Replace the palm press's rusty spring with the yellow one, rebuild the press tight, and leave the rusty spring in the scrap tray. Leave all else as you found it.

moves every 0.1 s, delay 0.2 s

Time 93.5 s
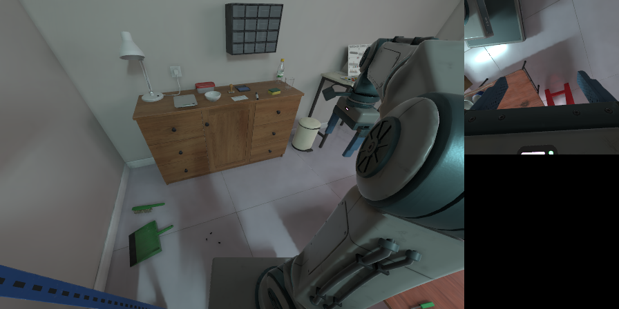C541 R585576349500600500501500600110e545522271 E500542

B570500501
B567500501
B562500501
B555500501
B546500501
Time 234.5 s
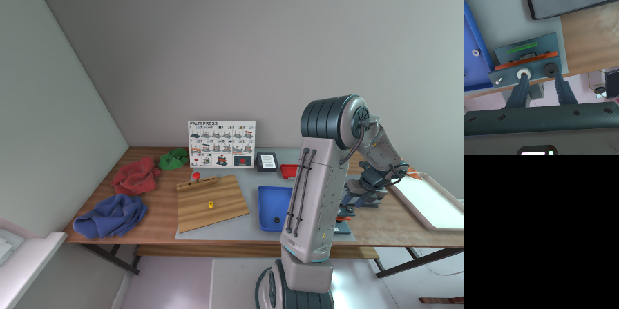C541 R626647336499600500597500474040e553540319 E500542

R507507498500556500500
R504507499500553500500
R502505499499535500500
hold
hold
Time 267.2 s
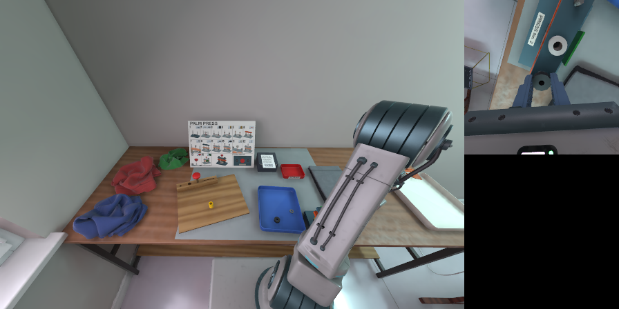C541 R629656335501600500444500583026e572537305 E500542

R499499499500445500500
R499499499500445500500
R499499499500445500500
R499499499500445500500
R500498499500444500500
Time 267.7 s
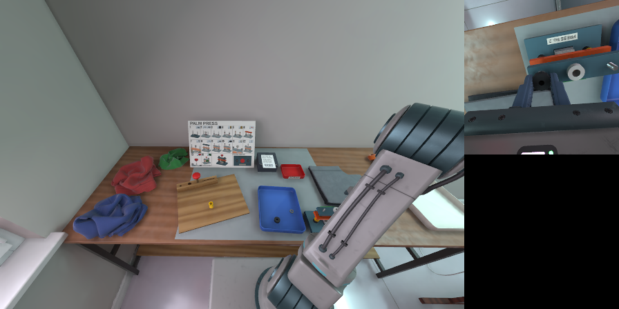C541 R629656335500600500400500500026e577536299 E500542

R500498499500444500500
R500498499500445500500
R500498499500445500500
R500498499500445500500
R501498499500446500500
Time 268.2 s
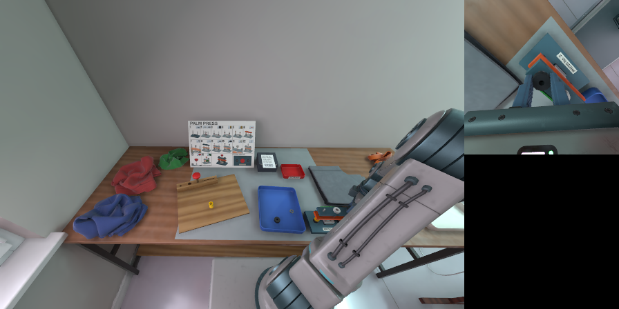C541 R629656335500600501444500417026e582536292 E500542

R501498499500455500500
R501498500500466500500
R501498500500481500500
hold
hold
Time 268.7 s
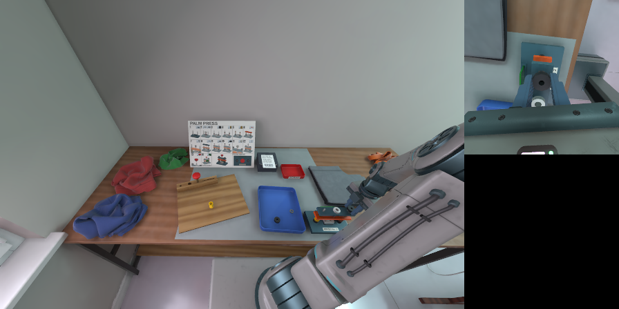C541 R629656335499600500524500403026e587536287 E500542

hold
R501498500500500500514
R501498500500500500510
hold
hold
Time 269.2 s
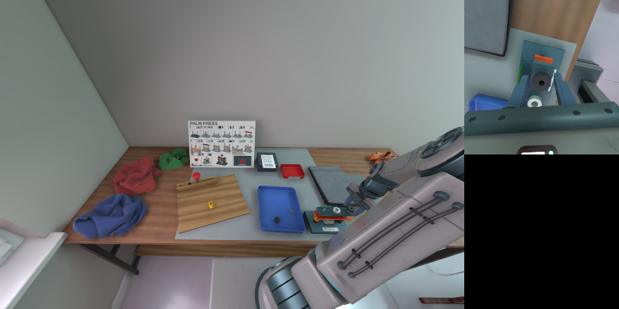C541 R629655335500600500531500405040e587537287 E500542

hold
hold
R499501499500512500500
R500501500500525500500
R500500500500540500500
R500499501500549500500
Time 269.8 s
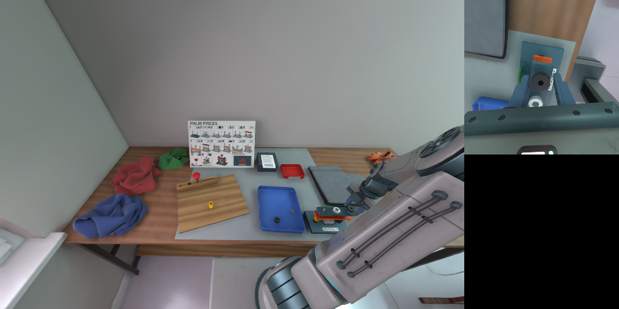C541 R629656335499600500520500402036e587536287 E500542

R499499500500554500500
R500500500500555500500
R500501500499556500500
R500501501499556500500
R499500501500555500500
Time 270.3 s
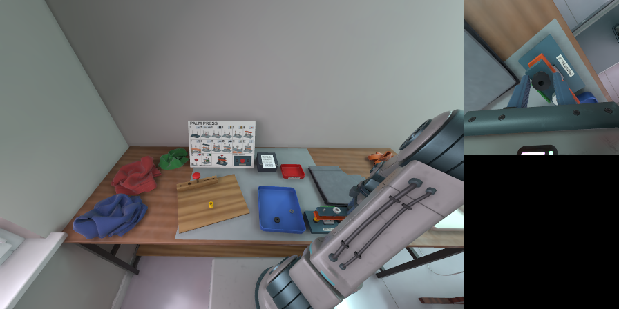C541 R629656335500600501437501422036e582536292 E500542

R500499500500555500500
R500500499500555500500
R500500500500555500500
R500500500500555500500
R500499500500556500500
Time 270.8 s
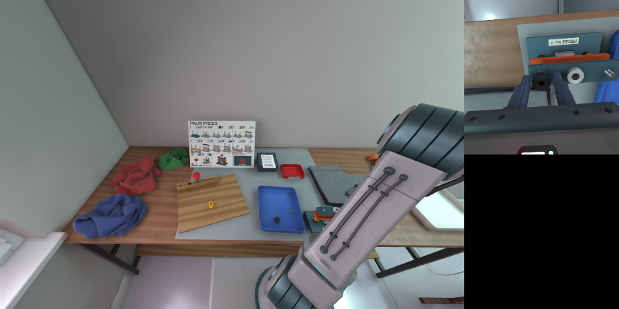C541 R629656335500600501400500508036e577536298 E500542

R500500500500556500500
R500500500500555500500
R500500499500555500500e489503517
R500500500500555500500
R500500500500555500500
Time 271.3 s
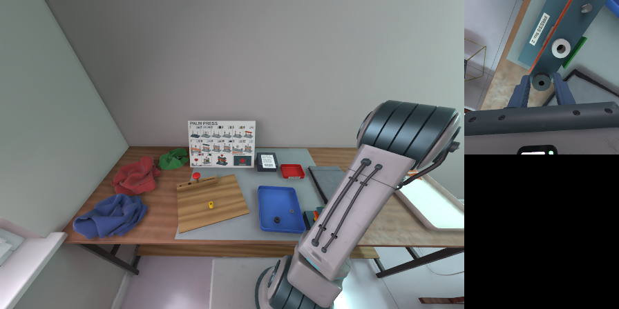C541 R629656335501600500451500587036e573536304 E500542

R500500500500555500500
R500500500500556500500
R499501501500555500500
R500500500500555500500
R500500499500555500500
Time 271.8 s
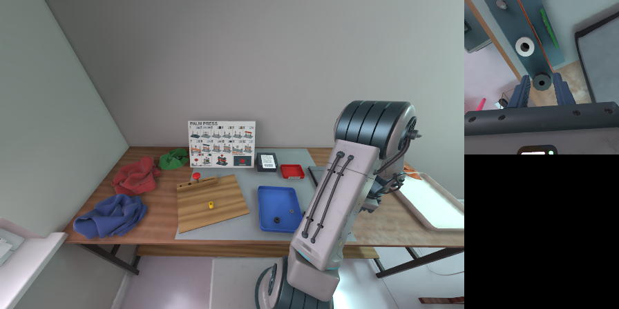C541 R629656335501600500545500589036e567539312 E500542

R500500500500556500500
R500501500500555500500
R500501500500555500500
R500501500500555500500
R500500500500556500500
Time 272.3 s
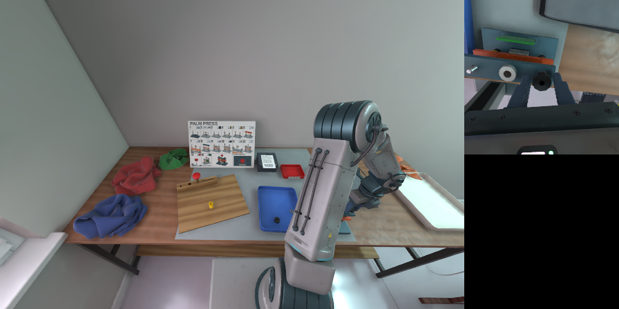C541 R629656335500600499599500513036e561543321 E500542

R500500500500555500500
R500500500500555500500
R500501500500554500500
R500500500500546500500
R500500500500534500500
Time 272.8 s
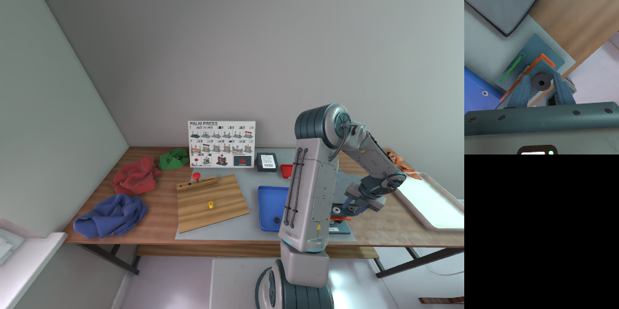C541 R629656335499600500566500425036e556550330 E500542

R500500500500519500500
hold
hold
hold
R500500500500500500464
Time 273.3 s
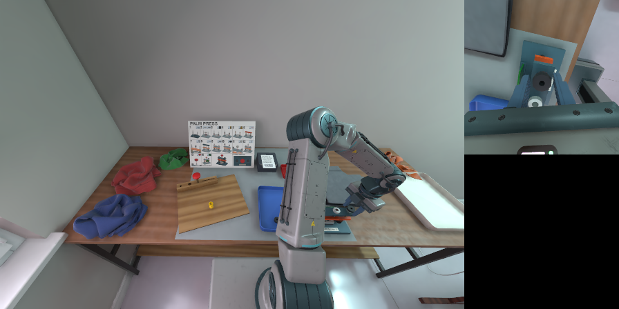C541 R629656335499600500530500405036e553554335 E500542

hold
hold
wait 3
R500500500500488500500
R500500500500475500500
R500499500500460500500
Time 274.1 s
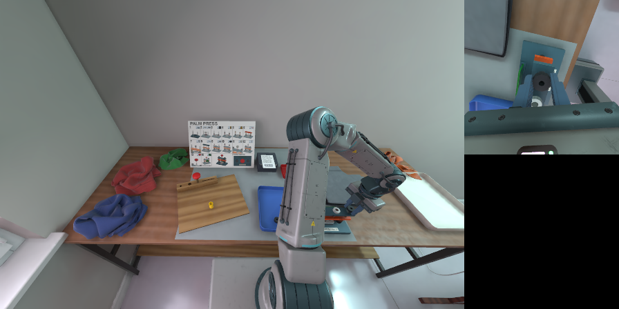C541 R629656335499600500531500405026e553554335 E500542

R500499500500451500500
R500499500500446500500
R500499500500445500500
R500500500500444500500
R500500500500444500500
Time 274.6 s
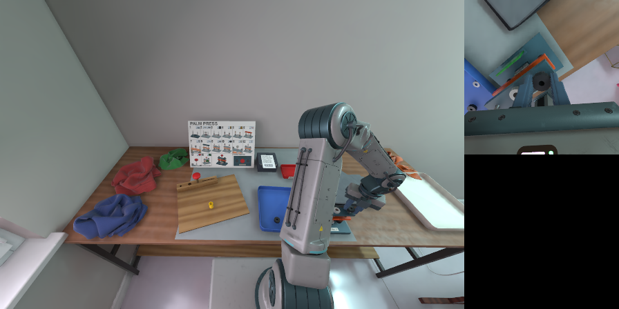C541 R629656335500600500589500454026e557548328 E500542

R500500500500445500500
R500499500500445500500
R500499500500445501500
R500499500500445501500
R500499500500445500500
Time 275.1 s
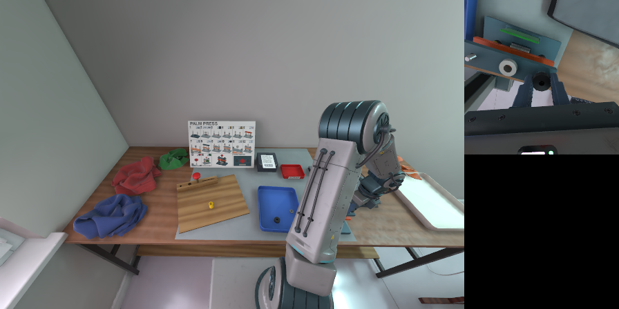C541 R629656335501600499588500548026e563542319 E500542

R500499500501445500500
R500500499500445500500
R500500499500444500500
R499500500500444500500
R499499500500445500500
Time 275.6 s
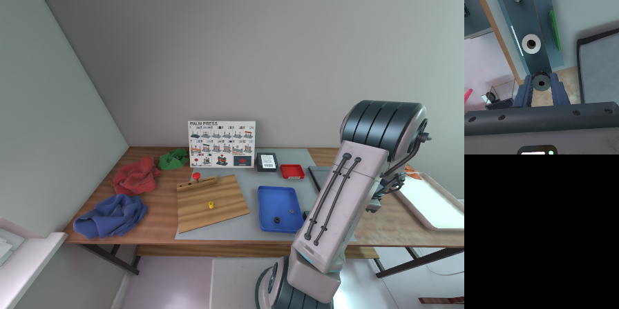C541 R629656335501600500509500600026e568538310 E500542

R499499500500445500500
R499499500499445500500
R500500500499445500500
R500500500500445501500
R500500500500444501500
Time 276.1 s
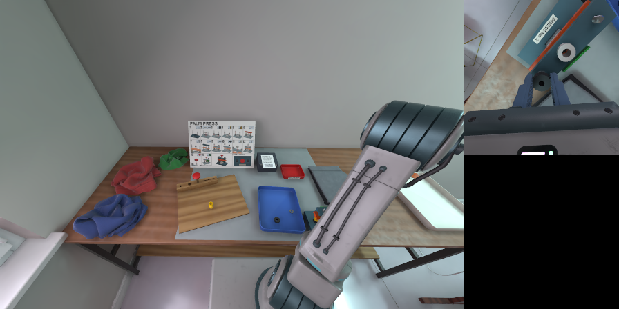C541 R629656335501600500423501563026e573536303 E500542

R500499499500444500500
R500499500500445500500
R500499500500445500500
R500500500500445500500
R500499500500445500500
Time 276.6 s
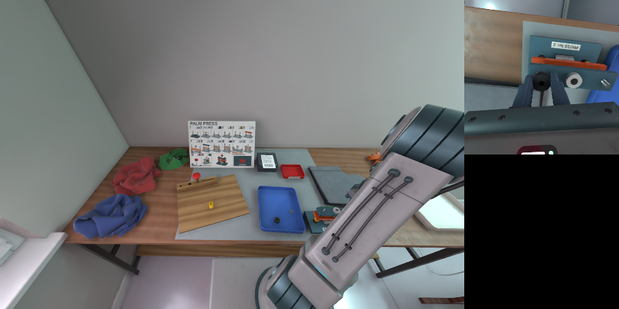C541 R629656335500600500404500471026e579536297 E500542

R500499500500445500500
R500500500500444500500e506501491
R499501500500444500500
R499500500500446500500
R500499500501455500500
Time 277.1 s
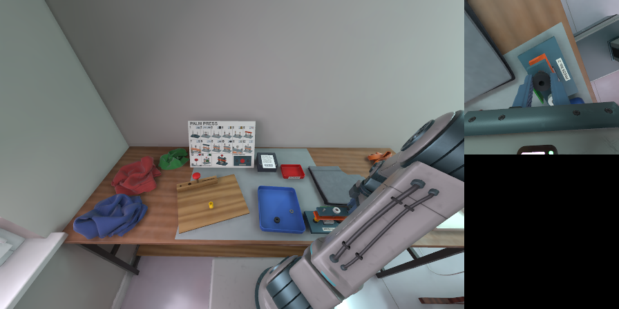C541 R629655335500600500471500404026e583536292 E500542

R500500500501466500500
R500500500500481500500
hold
hold
hold
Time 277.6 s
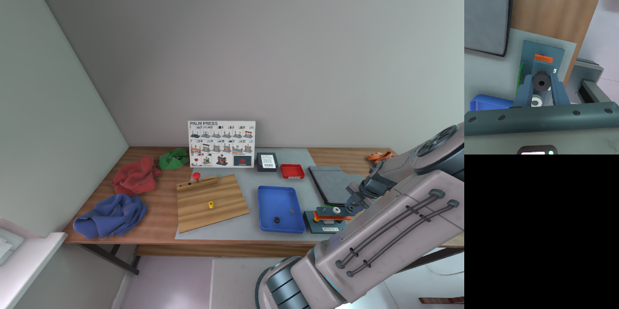C541 R629655335500600500530500405026e586536288 E500542

R499490500
R496482501
R483483504500502500500
R469491507500505500500
R460497509500506500500
R456499510500506501500
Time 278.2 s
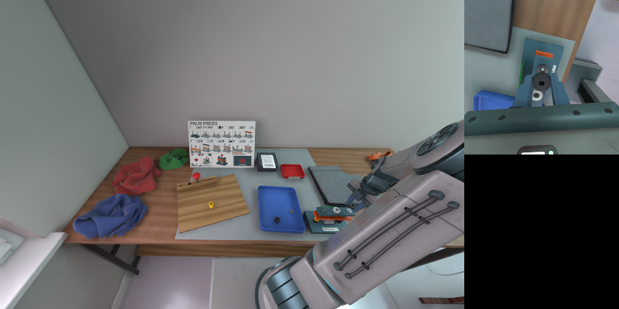C541 R627650336500600500529500404026e582534286 E500542

R454500510500506501500
R453501510500507500500
R453501510500507500500
R454501510500507501500
R454501510500506501500
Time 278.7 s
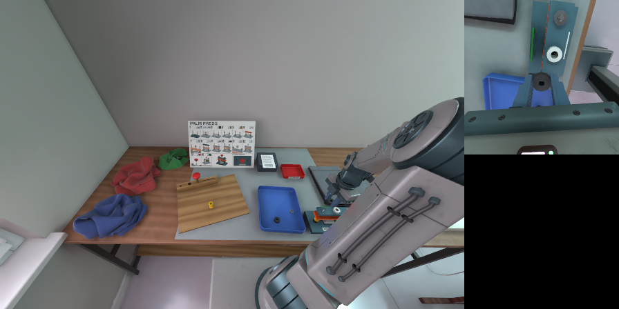C541 R605649340500600500518500402026e570529287 E500542

R453501510500506500500
R453501510500506500500
R454502511500507500500
R458505511500506501500
R464510509500505501500
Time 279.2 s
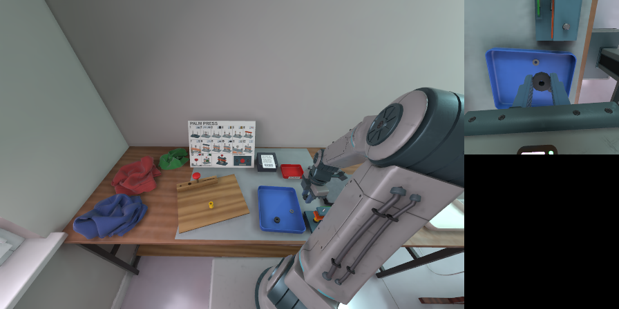C541 R581650345500600500507500400026e561527289 E500542

R478524506
R492537503500501500500
R500546500
R501546499
R500545499
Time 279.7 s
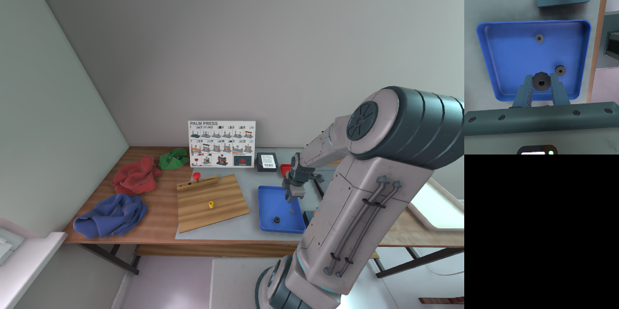C541 R566659349500600500500500400026e560529297 E500542

R500543500
R500535501
R500523501
R500511500
hold
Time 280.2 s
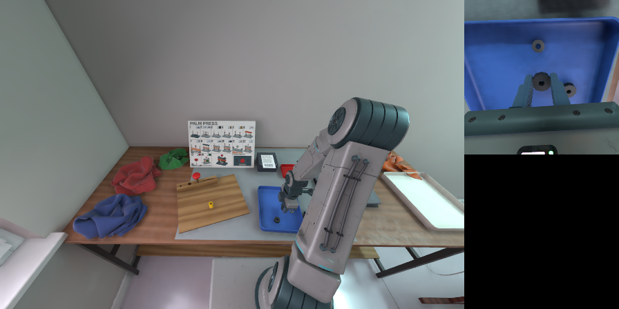C541 R566681349499600500500500400026e565541316 E500542

hold
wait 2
R500501500
R500503500
R500505501
R500505501
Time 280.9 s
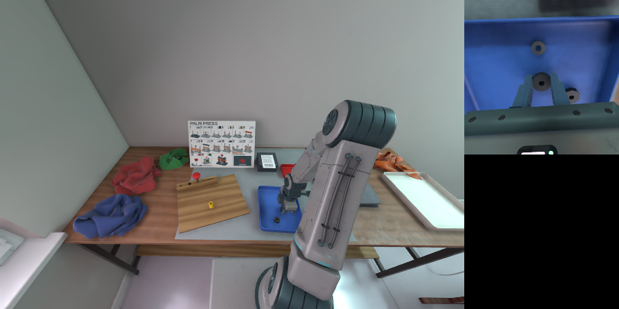C541 R566684349500600500500500400026e565543319 E500542

R500505500
hold
R500502500
hold
hold
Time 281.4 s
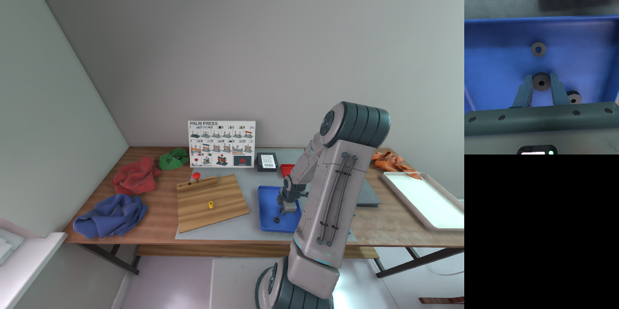C541 R566687349500600500500500400026e565544321 E500542

hold
R500500500500501500515
R500500500500501500514
R500500500500500500500
hold
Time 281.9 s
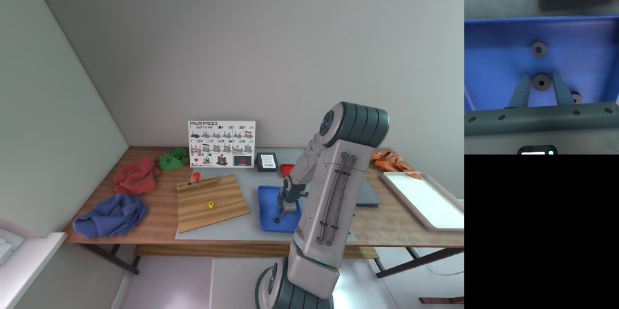C541 R566687349500600500499500400041e565545321 E500542

hold
hold
R500487499500500500494
R500474499
R500460499
R500454500
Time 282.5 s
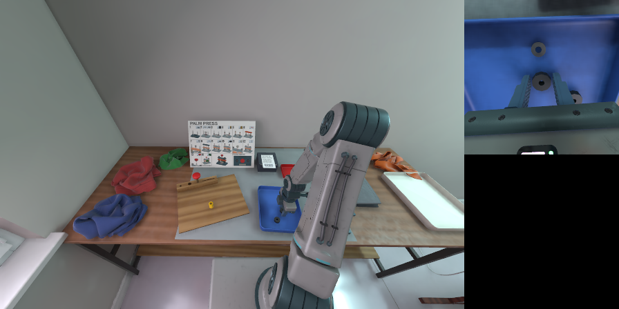C542 R566686349500600500499500400034e565543319 E500542

R501449500
R501449499
R506455499
R514463498
R526475495
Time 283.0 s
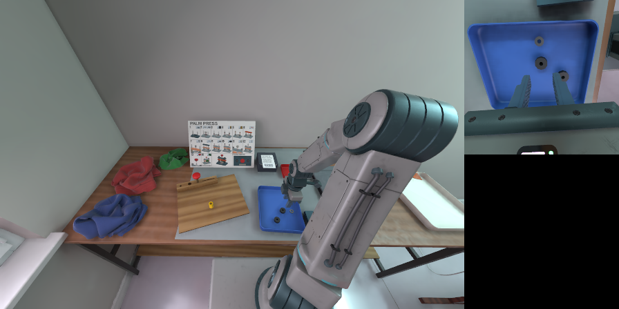C541 R567662349500600500499500400034e562531299 E500542

R536486492
R543495490
R548500489
R549502489
R550501489
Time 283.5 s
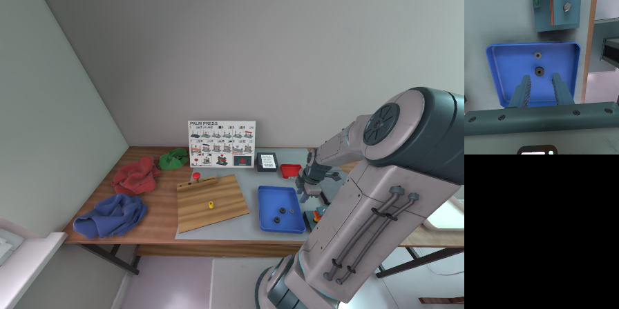C541 R580650346500600500499500400034e562527289 E500542

R551500489
R551499488
R551499488
R550500488
R549500489
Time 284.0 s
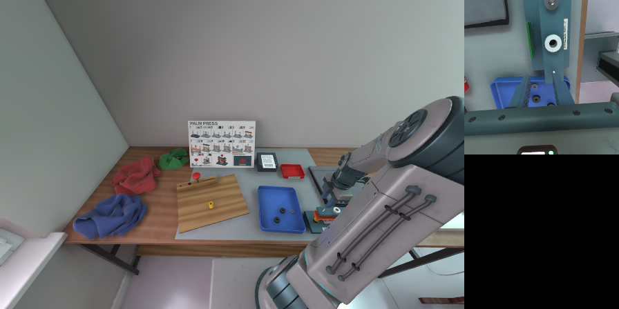C541 R606651340499600500499500400034e572530288 E500542

R546501489
R531506493
R513511497
R502510500
hold
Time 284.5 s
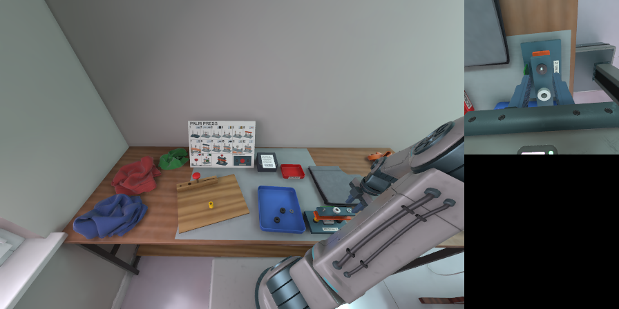C541 R629652335499600500499500400034e583535287 E500542

hold
hold
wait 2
R499499500
hold
hold
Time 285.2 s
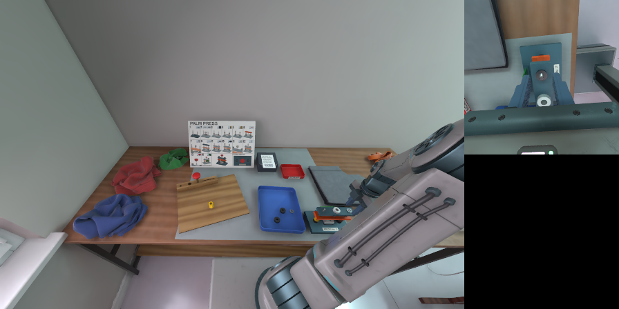C541 R629654335500600500499500400034e585536288 E500542

hold
R500502500500500500495
R500503500
R500505500
R500506500
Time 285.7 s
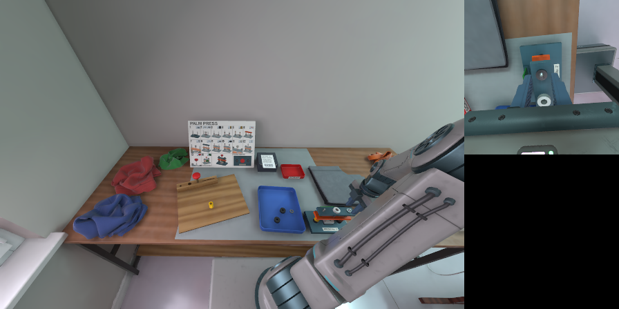C541 R629654335500600500499500400029e585536288 E500542

R500508500
R500507500
R500506500
R500504500
hold
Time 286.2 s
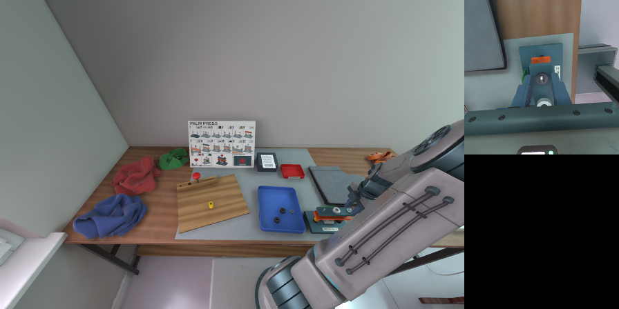C541 R629657335500600500499500400029e586537289 E500542

hold
hold
R500500500500500500471
hold
hold
hold
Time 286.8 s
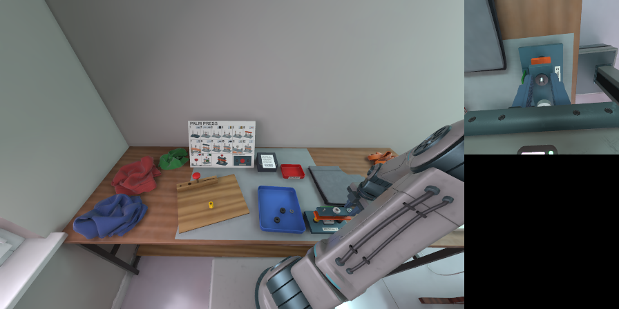C541 R629658335500600500499500400019e587537290 E500542

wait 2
R500498500
R500496500
R500493500
R500492500
R500492500
R500492500
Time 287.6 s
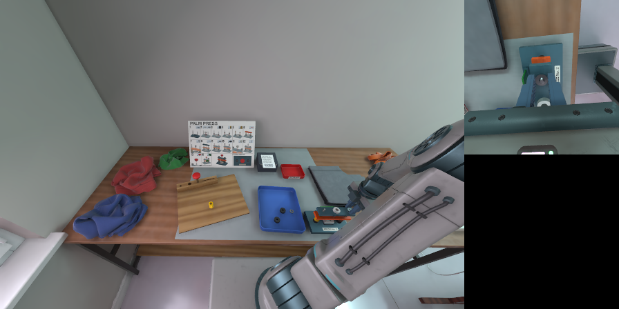C541 R629656335500600500499500400019e586537289 E500542

R500493499
R500495499
hold
hold
hold
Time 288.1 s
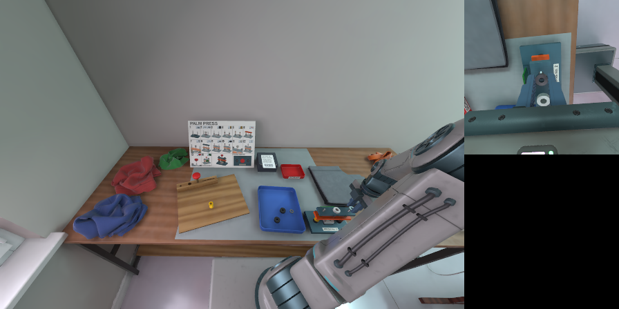C541 R629653335500600500499500400019e584535288 E500542

R490494501
R479489502
R465490505
R456496509
R452500511
R451501510
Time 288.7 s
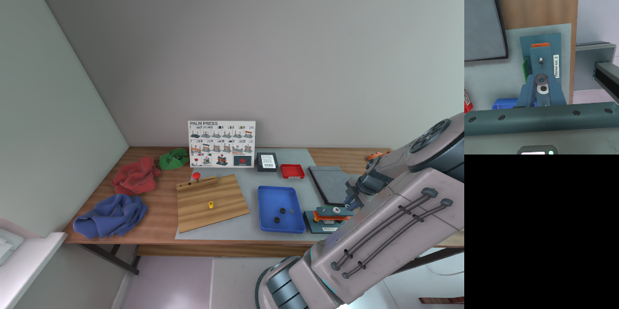C541 R622650336500600500499500400019e579532287 E500542

R451500509
R451499510
R451499511
R450500511
R450501511
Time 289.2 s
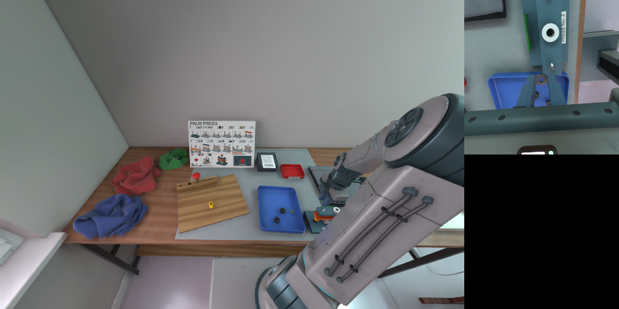C541 R597650341500600500499500400019e567528287 E500542

R451501511
R452501511
R453502510
R457505509
R462510508
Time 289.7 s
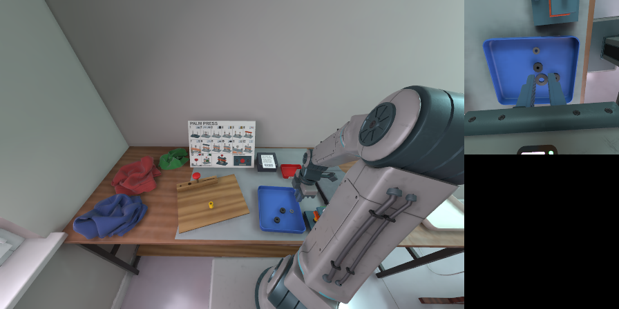C541 R572650346500600500499500400019e558526289 E500542

R472520506
R482531504
R492541503
R498546502
R500549501
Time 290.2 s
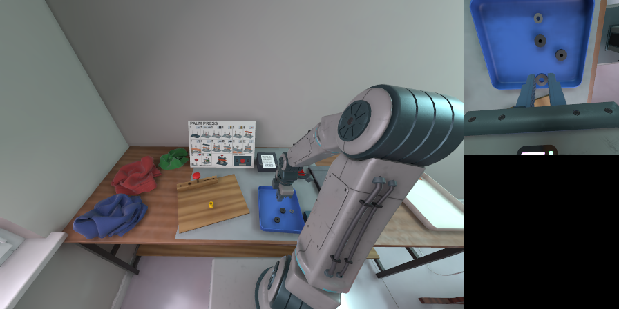C541 R555658350500600500499500400019e556529298 E500542

R500547500
R499537500
R499524500
R500512500
R500504500
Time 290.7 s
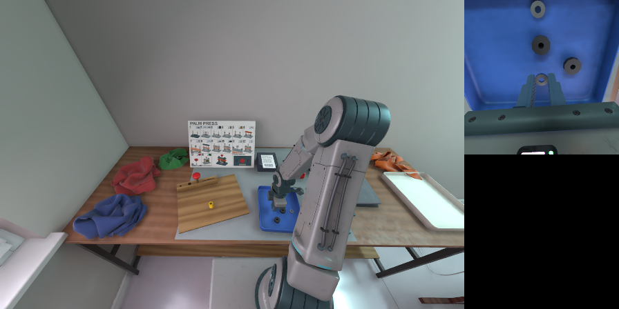C541 R554681350499600500499500400019e559541318 E500542

hold
hold
R500501500
R501503500
R501504500
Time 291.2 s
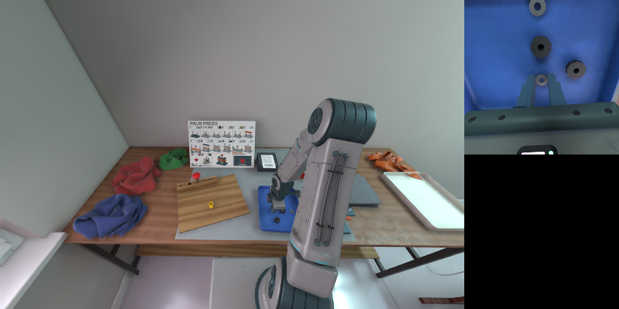C541 R554684350500600500499500400019e558543321 E500542

R500504500
R500504500
hold
hold
hold
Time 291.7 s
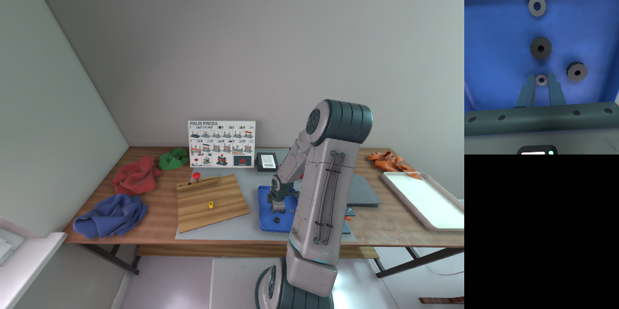C541 R554686350500600500499500400019e558544323 E500542

R500500500500500500515
R500500500500500500513
hold
hold
hold
